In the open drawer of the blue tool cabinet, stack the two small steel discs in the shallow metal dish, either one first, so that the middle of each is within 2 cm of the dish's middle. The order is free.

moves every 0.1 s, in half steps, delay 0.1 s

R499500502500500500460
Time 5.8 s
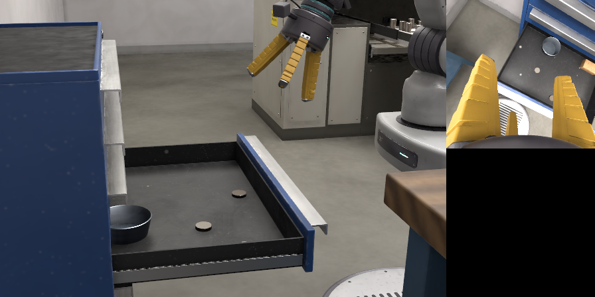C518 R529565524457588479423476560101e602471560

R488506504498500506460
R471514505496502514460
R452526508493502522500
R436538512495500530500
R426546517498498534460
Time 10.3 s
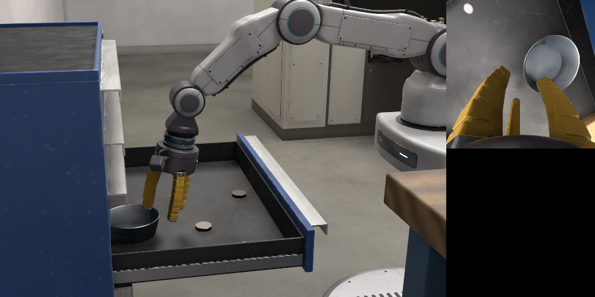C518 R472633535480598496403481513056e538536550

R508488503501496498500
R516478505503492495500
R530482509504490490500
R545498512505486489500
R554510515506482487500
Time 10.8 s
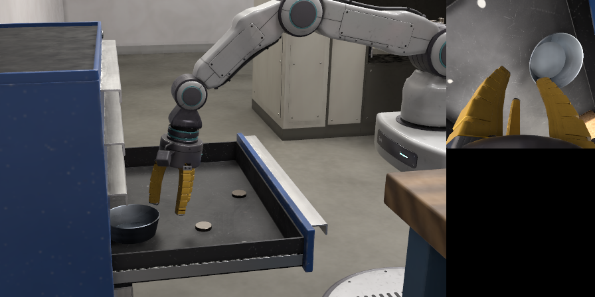C518 R478631537486599497401486505056e539531551

R556520516505480484500
R551528513505482484500
R543532511504484486500
R530530509502488489500
R516524505502494494500
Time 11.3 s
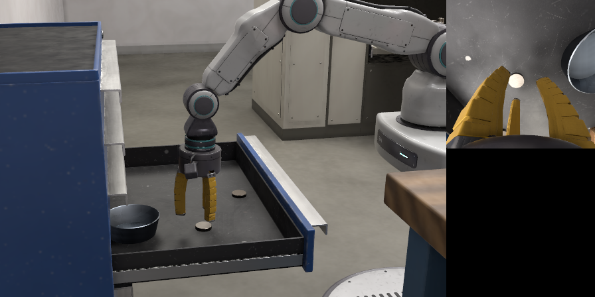C518 R491638540499600500401499489056e539532551

R506512502
R502504501500498500500
hold
hold
hold
R500504500
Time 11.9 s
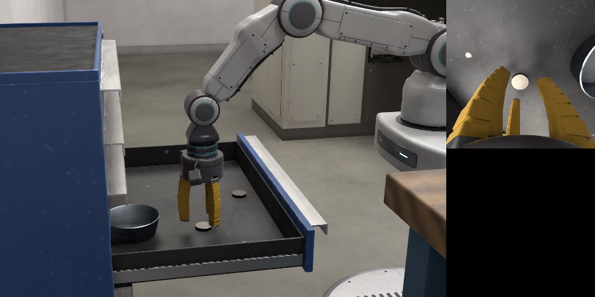C518 R491640540499600500401499487056e538533551

R502508501
R502510501
R500510500
R500510500
R502510501
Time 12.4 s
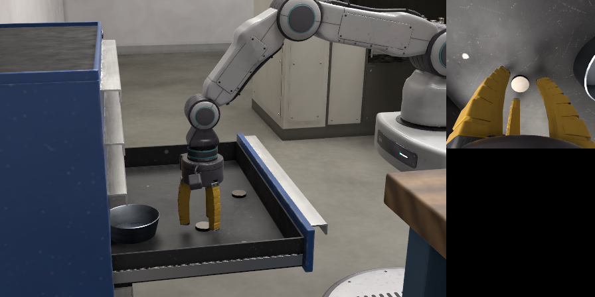C518 R491643540499600500401499487056e538535551

R502512501
R499512502
R499510502
R502510501
R502514501
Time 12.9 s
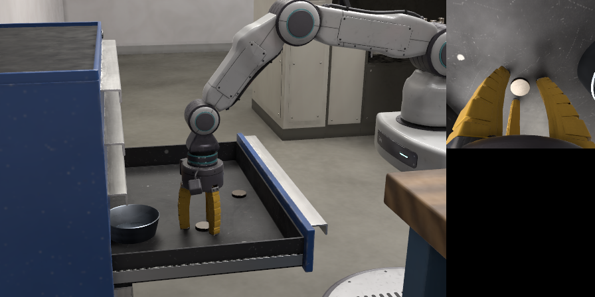C518 R491645540499600500401499487056e537537551

R502500501
hold
hold
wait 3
R500500500500500500468
hold
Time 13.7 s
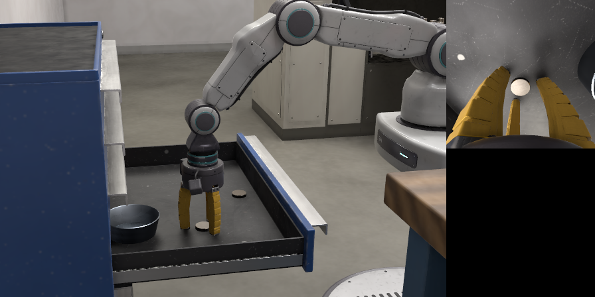C518 R491645540499600500401499487056e538537551

hold
hold
hold
hold
R501500503
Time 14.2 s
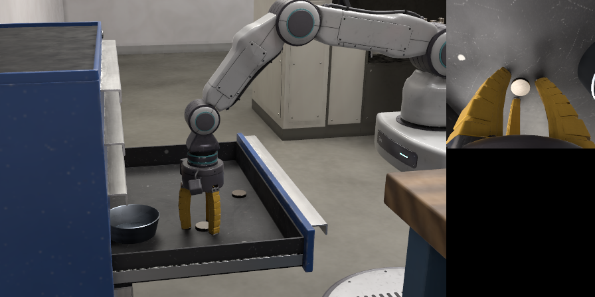C518 R491645540500600500401500487044e538537551

hold
hold
hold
hold
hold
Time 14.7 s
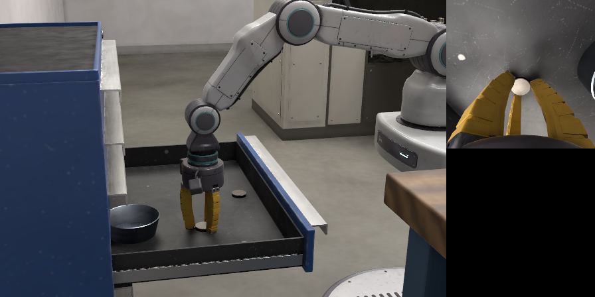C518 R491645540499600500401499487033e538536551

R497488501500500504500
R494472501498500511500
R484456499497498517500
R473450497496498521500
R454450495495496527500
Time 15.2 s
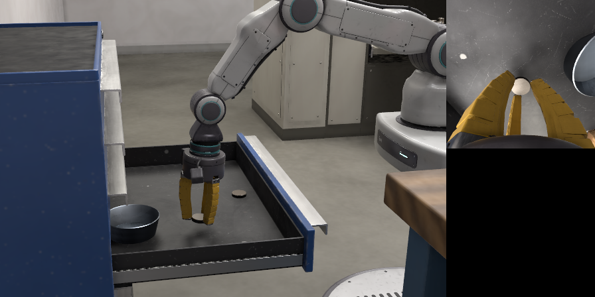C518 R488637540488599497402488486033e540528551

R436454493494496532500
R424464492495496535500
R420476492495496535500
R423490491496496528500
R429500493497496519500
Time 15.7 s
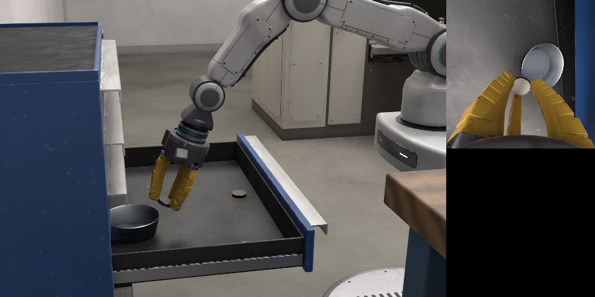C518 R468629537460591492410459484033e540527552

R447506495500498507500
R464508496501498498500
R482506498
R497502501501500498500
R502498501
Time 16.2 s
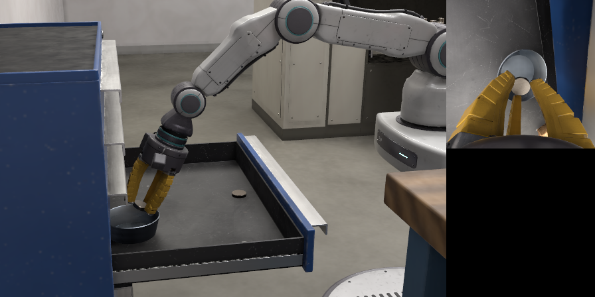C518 R460630536459591492411458482033e537536552

hold
R500500500
R493510500
R485522498
R476532497
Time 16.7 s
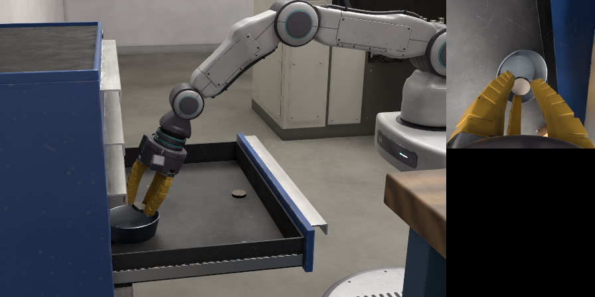C518 R458633536459591492411458482033e537540552

R474536496
R481534497499500502500
R487528499
R491520499
R496512500
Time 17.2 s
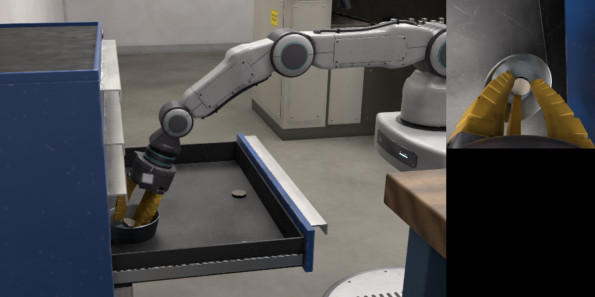C518 R453641535459591492411458482033e536554552

hold
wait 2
R502500501500500500515
R502500501500500500508
hold
hold
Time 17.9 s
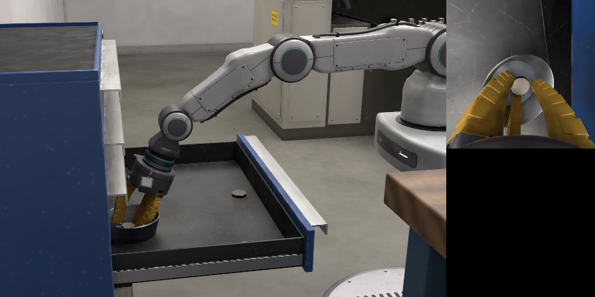C518 R453642535459591492411458482041e536555552

hold
hold
hold
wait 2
R503486502
R508472503
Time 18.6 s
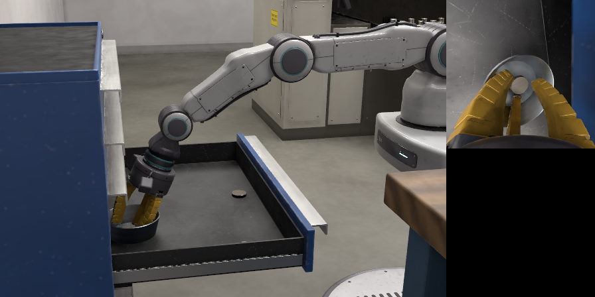C518 R453641535459591492411458482039e536554552

R518456505
R531450508
R536452511500500507500
R538462515498498515500
R542474527498498522500
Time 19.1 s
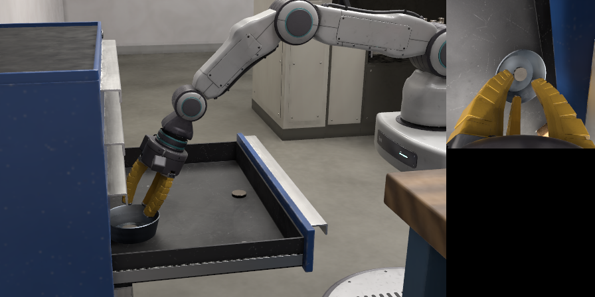C518 R461629537453588491414452482039e538532553

R548484540499500528500
R560492552501500524500
R570498565505500515500
R576504574509500501500
R578510575511502483500
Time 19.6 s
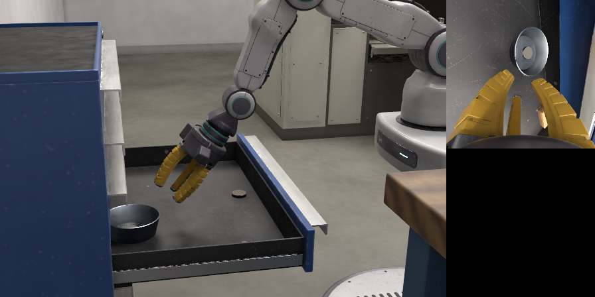C518 R478627552439579493423439480039e542519560

R575514576511502471500
R572516576510502466500
R573518575507504462500
R572522574506504461500
R567524570503504462500
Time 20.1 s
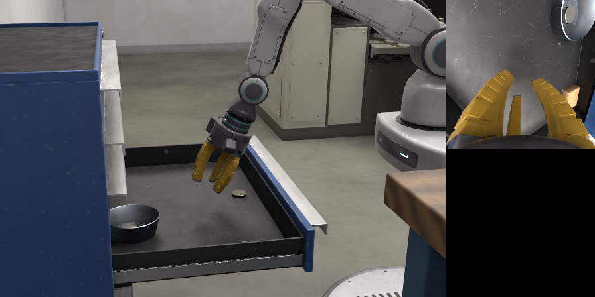C518 R498632572465594501408467478039e544513570

R562528567500504462500
R554528557499504464500
R543528544497504467500
R530526528497502475500
R516520515497502482500
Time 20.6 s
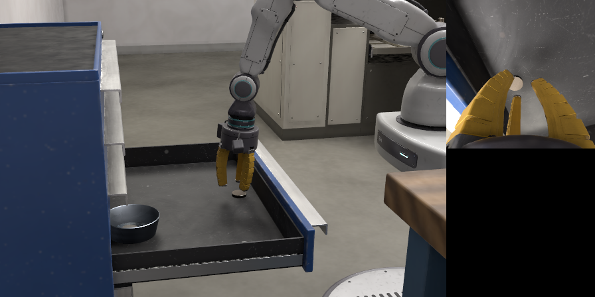C518 R511639585495600501402496481039e542519580

R507512507498500489500
R503506502
R502500501500500500500
hold
R500500500500500500512
